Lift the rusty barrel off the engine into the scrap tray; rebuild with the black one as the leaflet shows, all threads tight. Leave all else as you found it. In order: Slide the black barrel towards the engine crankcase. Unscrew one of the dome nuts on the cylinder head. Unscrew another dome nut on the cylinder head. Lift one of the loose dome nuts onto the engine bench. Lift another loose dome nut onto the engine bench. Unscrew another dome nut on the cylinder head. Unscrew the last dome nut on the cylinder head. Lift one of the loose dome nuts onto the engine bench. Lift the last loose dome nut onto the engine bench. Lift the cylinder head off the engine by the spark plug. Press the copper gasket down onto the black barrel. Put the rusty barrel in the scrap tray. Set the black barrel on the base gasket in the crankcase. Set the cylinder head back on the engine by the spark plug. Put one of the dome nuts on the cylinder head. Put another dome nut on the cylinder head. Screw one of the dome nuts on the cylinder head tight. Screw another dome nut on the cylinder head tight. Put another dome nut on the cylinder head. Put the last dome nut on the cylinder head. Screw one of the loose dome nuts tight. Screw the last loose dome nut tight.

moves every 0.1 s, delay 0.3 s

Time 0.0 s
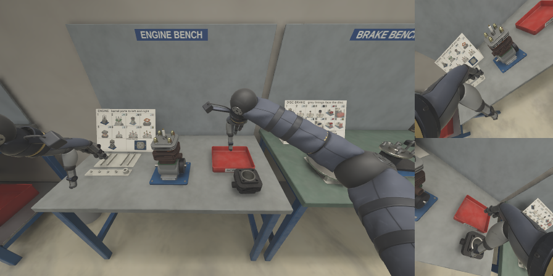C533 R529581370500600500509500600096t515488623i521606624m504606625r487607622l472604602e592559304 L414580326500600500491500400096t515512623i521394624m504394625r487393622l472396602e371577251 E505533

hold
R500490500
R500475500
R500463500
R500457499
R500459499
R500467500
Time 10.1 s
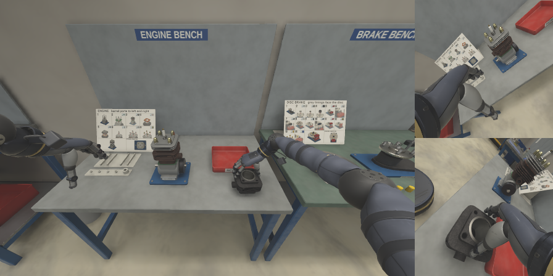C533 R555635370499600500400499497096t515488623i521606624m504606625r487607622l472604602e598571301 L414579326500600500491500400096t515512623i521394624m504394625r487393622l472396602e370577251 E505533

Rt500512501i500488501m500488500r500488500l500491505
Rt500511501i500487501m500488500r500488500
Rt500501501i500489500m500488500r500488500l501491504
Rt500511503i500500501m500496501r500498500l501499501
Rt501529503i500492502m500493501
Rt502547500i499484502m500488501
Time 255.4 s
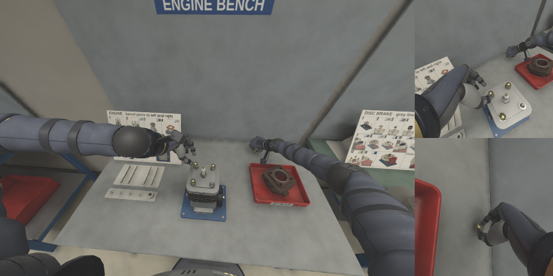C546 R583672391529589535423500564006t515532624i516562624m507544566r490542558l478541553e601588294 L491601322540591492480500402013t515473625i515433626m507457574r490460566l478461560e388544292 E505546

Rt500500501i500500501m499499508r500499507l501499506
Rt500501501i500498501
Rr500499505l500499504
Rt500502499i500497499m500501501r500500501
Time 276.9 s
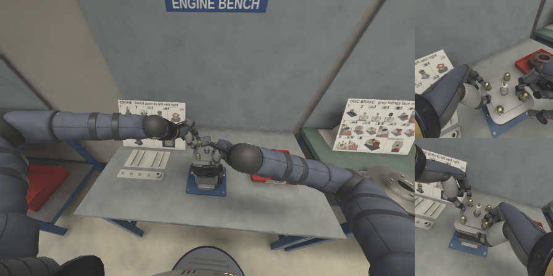C546 R513611329460591509520499598016t516527625i516574627m506543575r490540566l479539559e603591291 L496611347540591493481501402015t514472624i514428626m507457574r490460566l478461560e396549300 E505546

R480500518i500499500 L479501517e493496494
R473500507 L473500508e485498488
R475500496t506504500 L474500498
R485501487t508508500 L484500488t494492499
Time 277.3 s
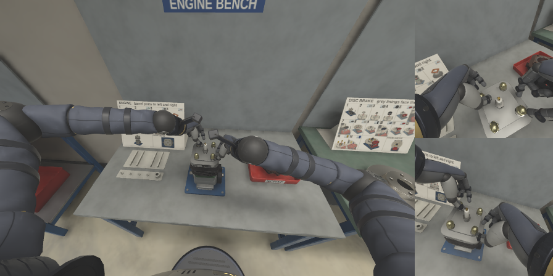C546 R514611335460591508519500598014t514526625i515566626m506543574r490540566l479539559e606589290 L498611353540591492480500402014t517474624i515433625m507457574r490460566l478461560e400548305 E505546

R500501479t502503500 L500501479
R518500480t500501500 L518500480t500499500
R528499489 L528499488
R526500504i499496499 L527499502
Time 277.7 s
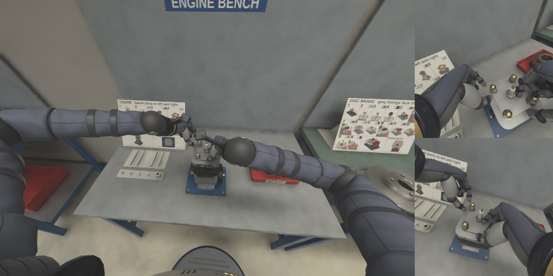C546 R508611331461592508519500598013t516527625i515566626m506543575r490540566l479539559e600590293 L492611350540591492480500402013t515473624i515433626m507457574r490460566l478461560e396548299 E505546

R517500514i499491498e513492494 L519500514i501507499e517497513
R500500520i500497499e498493504 L500499520e507495504
R483500519t500499500i500499500 L483500519e495496496
R474500509 L474501510
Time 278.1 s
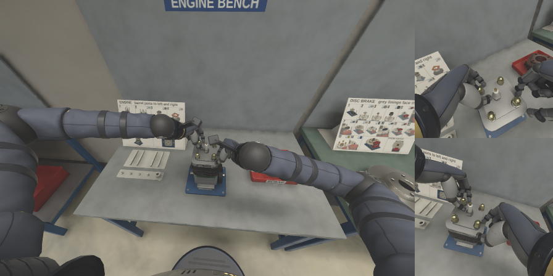C546 R516611330460591508520500598013t515527625i515568626m506543575r490540566l479539559e607590288 L500611348540591492480500402013t515473624i515432626m507457574r490460566l478461560e399549304 E505546

R474500499 L472500500
R482500488t509507500 L480500489t493493499
R496501479 L495501480
R515500480t501501500 L515500480t499499500
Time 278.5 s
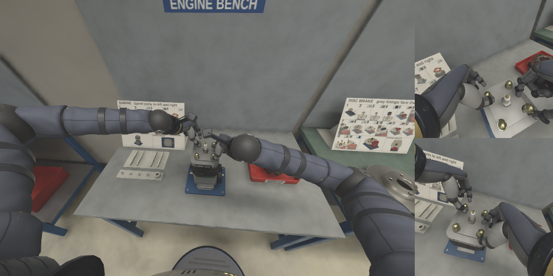C546 R510612336460591507519500598019t510521625i515567626m506543574r490540566l479539559e602590292 L494612354540591492480500402019t520479625i515433625m507457574r490460566l478461560e398548304 E505546

R528500488t499500500 L528499487t501500500e517499514
R527500502i499498499 L528499501i501501500e520498516
R519500512i499491498e515492494 L521500511e518499514
R503499519i500496499 L503499519
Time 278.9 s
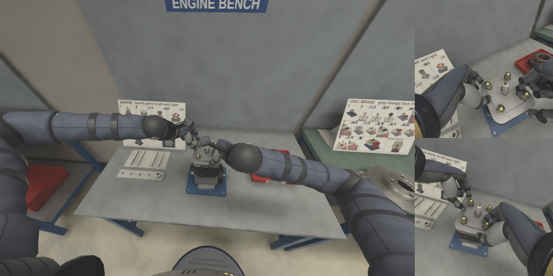C546 R512612329460591509519499598016t516527625i516573627m506543575r490540566l479539559e603592291 L495612347540591493481501402015t514473625i514429626m507457574r490460566l478461560e396550300 E505546

R486499520i500499500 L485500520i500501500
R475500511 L474501512
R473500501 L472500502
R479501489t510505500 L479500490t493494499
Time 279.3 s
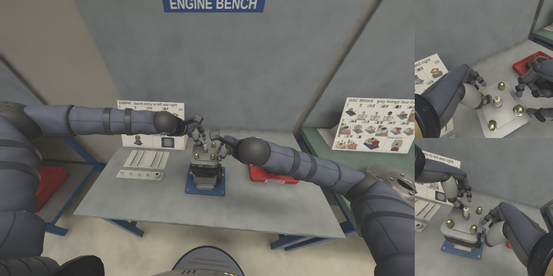C546 R515612335460591508519500598012t515527625i515566625m506543574r490540566l479539559e607589289 L499612353539592492480500402013t515473624i516433626m507457574r490460566l478461560e401549305 E505546

R492501481t507506499 L491501481t495493499
R512501480t502501499e513500492 L512501480t499498500e503500503
R526500485t499500500e525496486 L527499486e515498513
R525500499 L526499499t501501500
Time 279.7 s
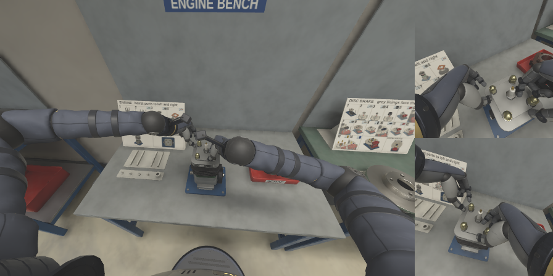C546 R508612331461592508519500598013t516527625i515567625m506543574r490540566l479539559e600591292 L491612349540591492481500402013t515473625i515433626m507457574r490460566l478461560e395549299 E505546

R518500509i499491498 L519500507i501506499
R508499508i500494499 L508499508i500504499
R499499503i500499500 L499500504i500501500
hold
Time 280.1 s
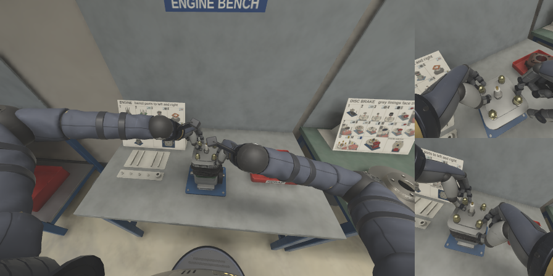C546 R515612329460591508520500598014t515527624i515569626m506543574r490540566l479539559e606590289 L499612347540591492480500402013t515473625i515432626m507457574r490460566l478461560e398549303 E505546

R499500501 L499500500
R501500502 L501499501
R498500510 L498499509
R491500517 L491500517
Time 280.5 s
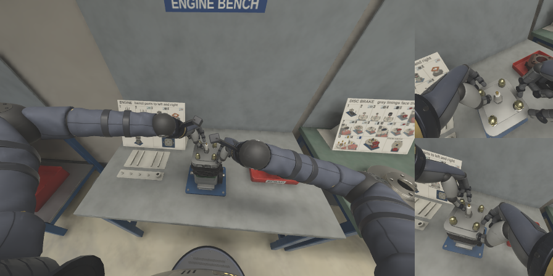C546 R517612331460591508519500598013t515527625i515567625m506543574r490540566l479539559e608590288 L500612349540591492480500402013t515473625i515434626m507457574r490460566l478461560e401549305 E505546

R481501513 L481501513
R474501503 L473500504
R478501490t508506500e484503509 L478500492t495493499
R491501481t507508499 L490501482t496492499e489499490
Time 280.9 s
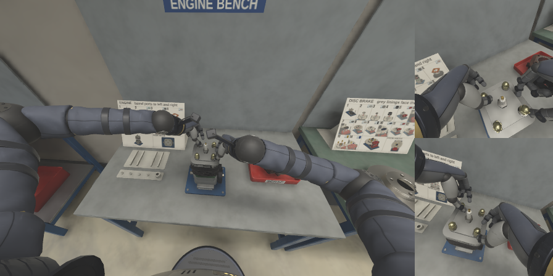C546 R514612336460591508519500598017t510523625i515567625m506543574r490540566l479539559e605590290 L497612354540591492480500402017t519477625i515434626m507457574r490460566l478461560e400549305 E505546

R511500480t502502500 L511500479t499498500e503500502
R527500485t499500500 L527498484e514501512
R528500499 L528500498t501501500
R520501510i499492499 L522501509
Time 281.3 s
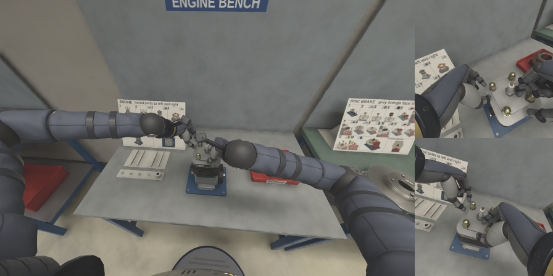C546 R509612330461592508519500598012t516528624i515567625m506543574r490540566l479539559e601590293 L492612348540591492481500402012t514472625i515434626m507457574r490460566l478461560e396548299 E505546

R504499518 L505500519
R488499521i500499500 L488500521
R476500514 L476500514
R473500503 L472500504
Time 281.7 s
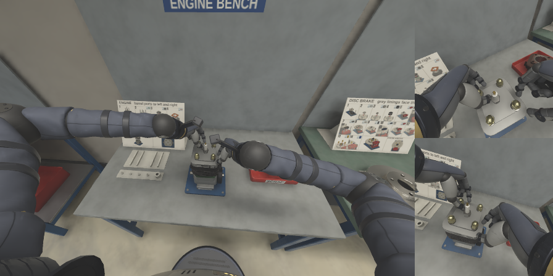C546 R517612332460591508520500598013t515527625i515567626m506543574r490540566l479539559e607590288 L500612350540592492480500402013t515473625i515433626m507457574r490460566l478461560e400549305 E505546

R479501490t511506500 L478500491t494494499e484497486
R491501481t509508499e496502501 L489501482t495492498
R510501479t502502500 L511501480t499498499
R526500485t499500500 L527499485
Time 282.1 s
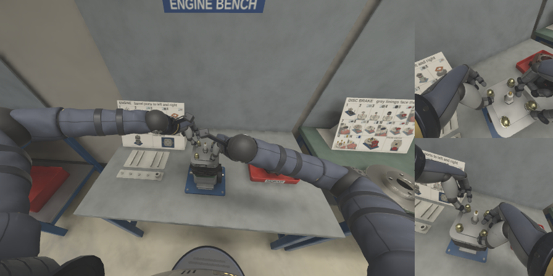C546 R508612336460591508519500598016t512524625i515567626m506543574r490540566l479539559e600590293 L492612354540591492481500402016t516476625i515433626m507457574r490460566l478461560e396549302 E505546

R527500499 L528499498
R521500510i499492498 L522500508i501506499
R506499518 L505500518
R489500521i500499500 L488500521t501501501
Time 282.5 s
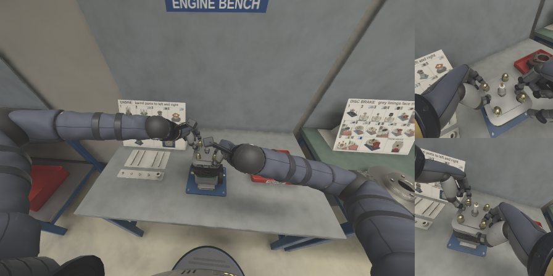C546 R514612329460591508520500598016t516527624i515573627m506543575r490540566l479539559e605591290 L498612347540591493481500402015t514472624i514428626m507457574r490460566l478461560e398549301 E505546

R476500514e480499515 L476500515
R472500503 L472500504
R478501490t510505500 L478500491t493494499e482497485
R490501481t509508500 L489501482t494492498
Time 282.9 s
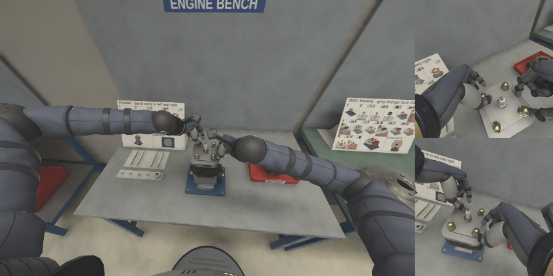C546 R514612336460592508519500598016t509524624i515567625m506543574r490540566l479539559e606590290 L498612354540591492480500402016t519476625i515434625m507457574r490460566l478461560e400549305 E505546

R510501479t502502500 L510501480t499497499
R526500485t499500500 L526499485t501500500
R528500499 L528499498
R521500510i499492498e517492492 L523500508
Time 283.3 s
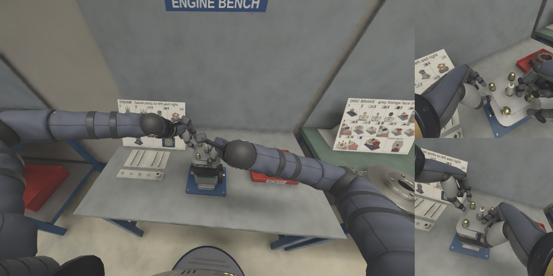C546 R509612330461592508519500598012t517528624i515567626m506543574r490540566l479539559e601591292 L492612348540591492481500402012t514472624i515434625m507457574r490460566l478461560e396548299 E505546

R505499518e503492502 L506500518
R488500521i500499500 L489500521
R476501514 L475501515
R473500503 L471500504e483496486
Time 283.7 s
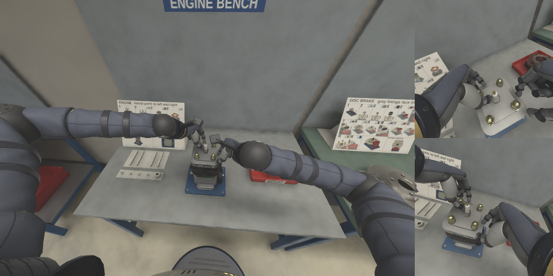C546 R517612332460591508520500598013t515527624i515567625m506543575r490540566l479539559e607590288 L500612350539592492480500402013t514473624i515433626m507457574r490460566l478461560e400550305 E505546

R479500490t510505500 L478500491t493494499e482496485
R490500481t508508500 L490500482t494492498
R510501479t502502500 L510501479t499498499
R526500486t499500500 L526499485
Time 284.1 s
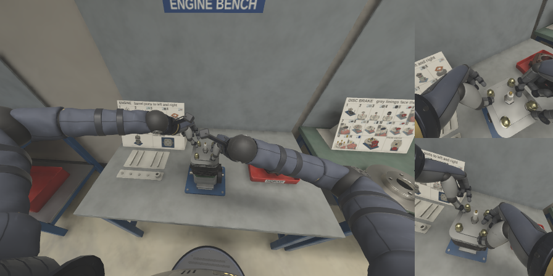C546 R508612336460591508519500598017t512523625i516567626m506543575r490540566l479539559e601590293 L492612354540591493481500402017t517477625i515433626m507457574r490460566l478461560e397549302 E505546

R528500499e524493486 L528500498
R521500510 L523500509
R505499518i500496499 L506499519
R488500521 L488500521
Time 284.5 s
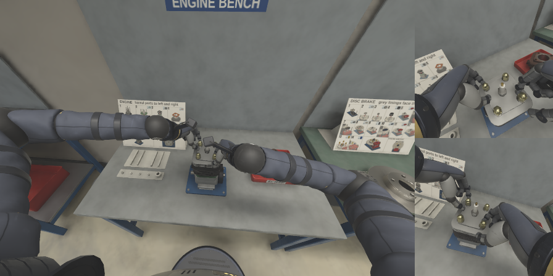C546 R514612329460591508520500598016t516527624i516573627m506543575r490540566l479539559e605591290 L497612347540591493481500402015t514473624i514428626m507457574r490460566l478461560e398549301 E505546

R476500514i499500500 L475501514
R473500503 L471501504e483496486
R478501490t510505500 L478500491t493494499
R490501481t509508500e495503501 L490500482t495492499
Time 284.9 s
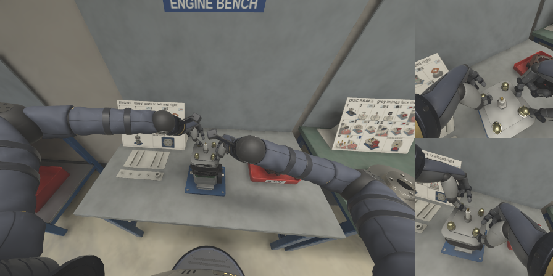C546 R514612336460592508519500598016t509523624i516566625m506543575r490540566l479539559e606589290 L498612354540591492480500402016t519476625i515433626m507457574r490460566l478461560e401549305 E505546

R510501479t502503500e513499492 L510501480t499498500
R527500485t499500500 L526499485
R528500499 L528499498t501501500
R521500510i500492499 L523500509
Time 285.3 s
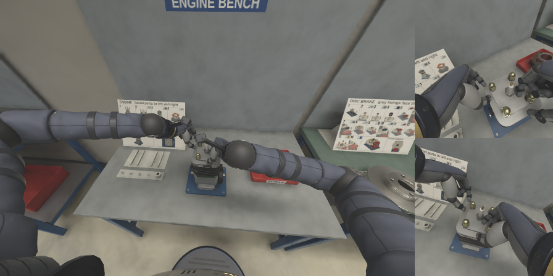C546 R509612330461592508519500598013t517527624i515567626m506543575r490540566l479539559e601591292 L492612348540591492481500402012t514473624i515433626m507457574r490460566l478461560e396549299 E505546

R505499519i500496499 L505500518
R488500522 L488500521
R476500514 L476500515
R472500502i500501500 L471500504e483496486
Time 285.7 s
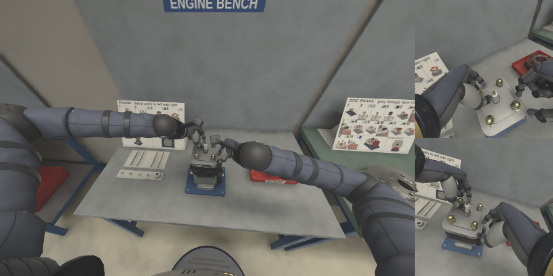C546 R517612332460591508520500598013t515527624i515567626m506543574r490540566l479539559e607590288 L500612350539592492480500402013t514473624i515433626m507457574r490460566l478461560e400550305 E505546

R478501489t511505500 L477500491t493493499e482496485
R490501481t510509500 L489500482t494491499
R509501480t503503500 L510501480t499497500
R526500486t499500500e523495487 L526499485t501500500
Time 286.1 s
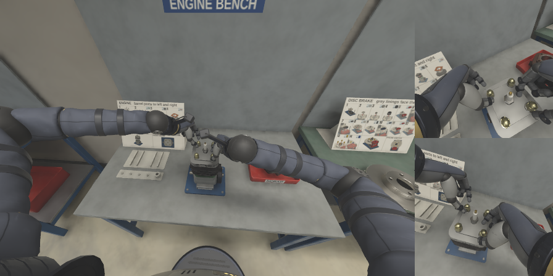C546 R508612336460591508519500598017t511523625i515567625m506543574r490540566l479539559e600590293 L492612354540592493481500402017t517477625i515433626m507457574r490460566l478461560e397549303 E505546

R526500499 L526499499
R518500509i499493499 L520500508t501501500
R507499509 L508500508
Ri500498500 L499500504
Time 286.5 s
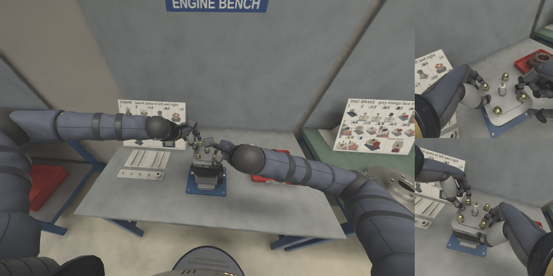C546 R514613329461592508520500598015t516527624i515572626m506543575r490540566l479539559e605591290 L497612347540591493481501402015t514472624i514428626m507457574r490460566l478461560e398549301 E505546

hold
hold
hold
hold
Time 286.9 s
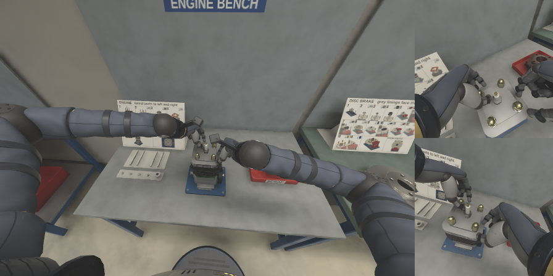C546 R517613332460591508519500598013t515527624i515567625m506543574r490540566l479539559e608589288 L500613350540591492480500402013t515473624i515433626m507457574r490460566l478461560e401550305 E505546

R500500501
R500500501
hold
hold
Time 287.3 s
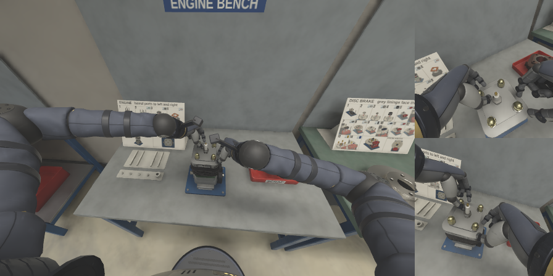C546 R516613332460591508520500598013t515527624i515567626m506543574r490540566l479539559e608589288 L500612350540591492480500402013t515473624i515433626m507457574r490460566l478461560e401550305 E505546

hold
R497500509 L497500509
R491500516 L491500517
R481500513 L482500514
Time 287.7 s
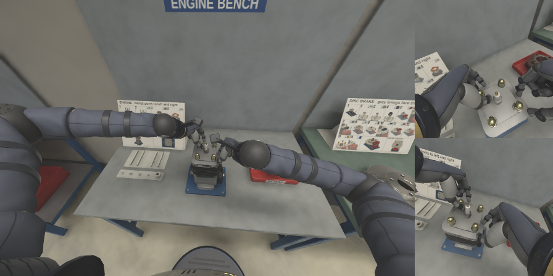C546 R517613332460591508520500598013t515527624i515567626m506543574r490540566l479539559e608589288 L500612350540591492480500402013t515473624i515433626m507457574r490460566l478461560e401550305 E505546

R474500504 L474500506e484496487
R477501492t509505500 L477500493t494493499e483496486
R487501483t509509500 L487501484t494490498
R506501479t503503500 L507501480t499497499
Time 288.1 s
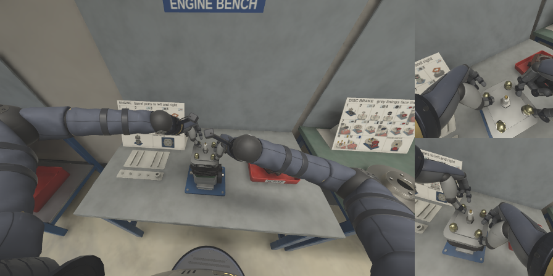C546 R511613337460591508519500598019t507521624i515567626m506543574r490540566l479539559e603590292 L495612354540591492480500402020t520480625i515433626m507457574r490460566l478461560e398550304 E505546

R523500483t499500500 L523499482t501500500
R528499494e524494488 L528499493
R524500505 L525500503
R511499515i500495499 L511500516i501505499e514495510
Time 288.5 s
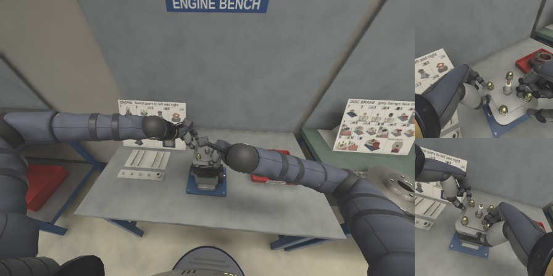C546 R511613329460591508519500598013t517528624i516569626m506543574r490540566l479539559e603592291 L494613347540591493481500402012t514472624i514432626m507457574r490460566l478461560e396550300 E505546

R495499522i500499500 L496499522i500501500
R480500519 L480500518
R473500509 L472500509
R475500494t508503501 L474500497
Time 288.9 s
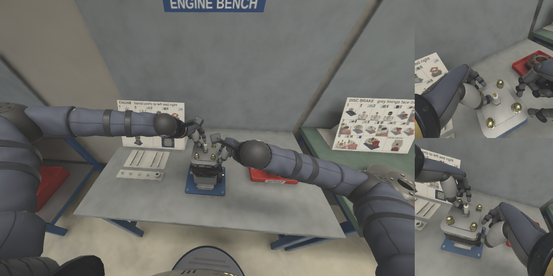C546 R517613333460591508520500598013t515527624i515567625m506543575r490540566l479539559e608589288 L500612352540592492480500402013t515473624i515434625m507457574r490460566l478461560e401549305 E505546

R479501484t516503502 L480500487t491491499
R492501481t516505501 L495501482t496494499
R512501482t503501500e515499491 L512501482t499499500
R527501490t498500500 L527499489t501501500
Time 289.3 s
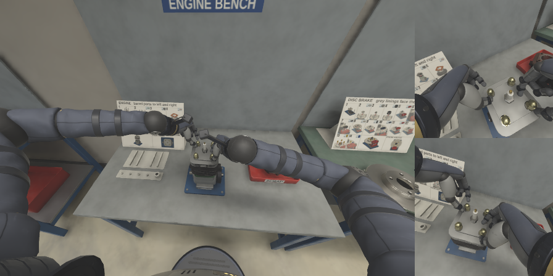C546 R508612334460591508519500598015t510525624i515567626m506543575r490540566l479539559e600590293 L491612352540592493481500402015t516475625i515433626m507457574r490460566l478461560e395549302 E505546

R530500500 L530499500e522497517
R520500511i499493498 L522500510e518496514
R504499521 L504499521
R484499521i500499500 L484500521t501500500
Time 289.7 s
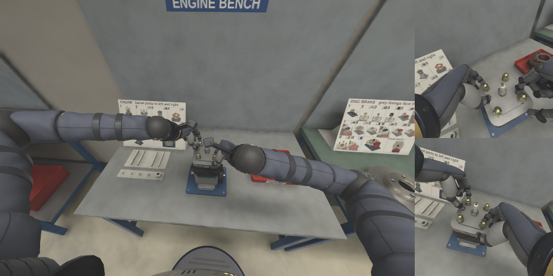C546 R515613329461592508520500598015t516527625i516572627m506543575r490540566l479539559e605590290 L498612347540591492481500402015t514473624i514429626m507457574r490460566l478461560e398550301 E505546

R473500514 L472501513
R476500499 L475500500
R483501489t514504501 L483500492t492492499
R492501490t518504501 L496500492t494491498
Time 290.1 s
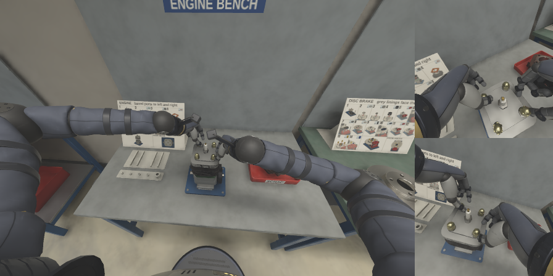C546 R514613336461592508519500598015t507524624i515567625m506543575r490540566l479539559e605589290 L497613354540591492480500402018t520478625i515433626m507457574r490460566l478461560e401549305 E505546

R508501495t506503500 L509501494t499498500
R513500497t500500499 L514500496
R509500498t497499500 L509499498
Lt501501500
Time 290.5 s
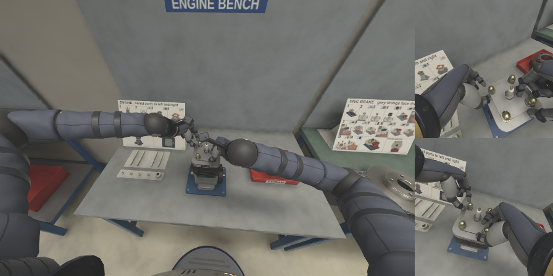C546 R511613333461592508519500598013t517527625i516567626m506543575r490540566l479539559e603591292 L494613351540591492481500402012t514472624i515433626m507457574r490460566l478461560e397550301 E505546

hold
hold
hold
R502500500500493500500e508494499 L502500498500488500500e504501503
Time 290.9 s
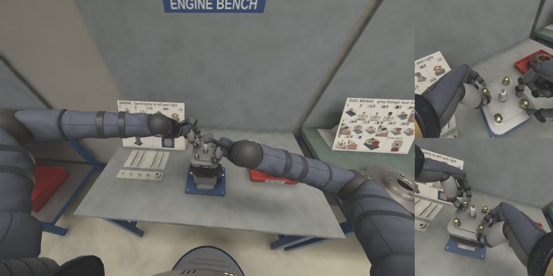C546 R512613333460591508520500598013t515526625i516567626m506543575r490540566l479539559e604591290 L496613351540591492480500402013t515473625i515433626m507457574r490460566l478461560e398550302 E505546

R502499500500486500500 L501500497500476500500
R501499501500484500500 L500499498500472500500
R500500502500486500500 L500499498500472500500
R500500501500491501500 L501501498500472500500e523503516
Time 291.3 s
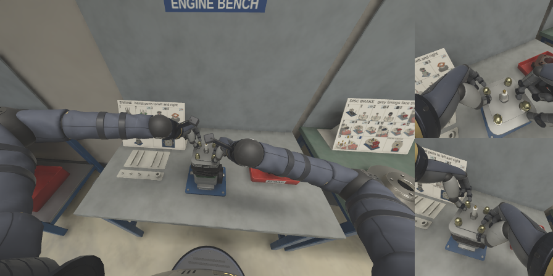C546 R512613333460592505512500599013t515526625i516567626m506543575r490540566l479539559e605589290 L496613350541591497493500400013t515473624i515433626m507457574r490460566l478461560e398550303 E505546

L501501498500473500500
L501500498500483501500
hold
hold
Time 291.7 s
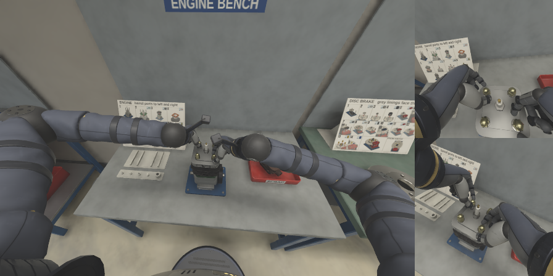C546 R513613333459591498495500600013t515526625i516567626m506543575r490540566l479539559e610587288 L496613350539591514535500406013t515473624i515433626m507457574r490460566l478461560e406553308 E505546

hold
hold
hold
Rt500506500i500494500 Lt500494500i500506500
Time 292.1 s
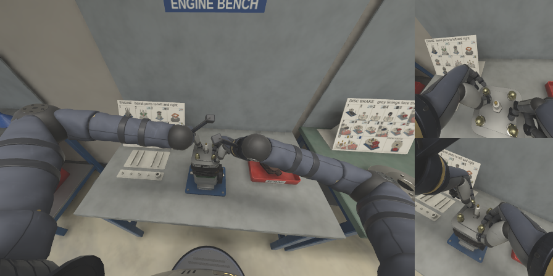C546 R513613333459591498495500600013t515526625i516567626m506543575r490540566l479539559e610587288 L496613350536591518544500410013t515473624i515433626m507457574r490460566l478461560e411554311 E505546

hold
Rt500506500i500494500 Li501507500
Ri500494500 Lt500499500i501505500
Rt501512496i502489496m500501499r500500499l500500499 Lt501490497i502510497m500500499r500500499l500500499
